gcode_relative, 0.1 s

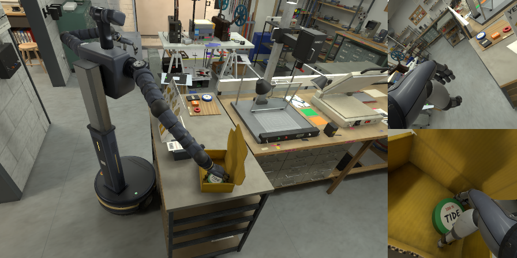R -48 -828 881, 0 0 -100, 55 -84 0, 96, tips 15 -13 123, 21 107 124, 4 108 124, -13 108 121, -28 103 103. L 444 210 1200, 13 -11 -99, -75 64 -17, 44, tips 15 -17 124, 21 -76 125, 4 -76 125, -13 -76 121, -28 -79 110. Base. Camera -805 -1044 1860, 69 35 -63, 50 -86 8

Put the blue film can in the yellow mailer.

T1 G91 G1 X-0.1 Y0.4 Z6.6
T2 G91 G1 X0.0 Y0.0 Z0.0 A0.0 B0.0 C0.0 S43.3
